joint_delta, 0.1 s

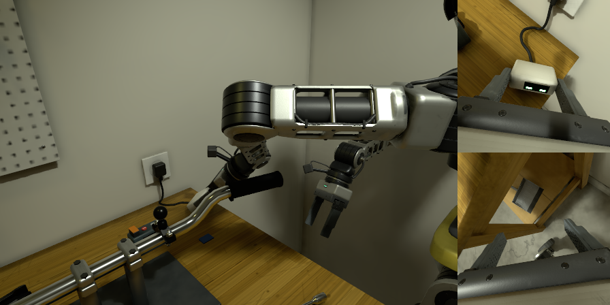R joints 51 8 -89 102 -132 58 -137, 293 164 880, 3 58 -82, 78 -53 -34, 100. L joints 99 48 -132 102 33 -62 115, 550 343 944, 63 38 -68, 52 -85 1, 76. Torso joints 481. Camera -69 749 1370, 72 -59 -37, -65 -76 -6

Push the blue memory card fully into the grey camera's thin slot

R504500503505504505502500 L510522545474620528375496 T495
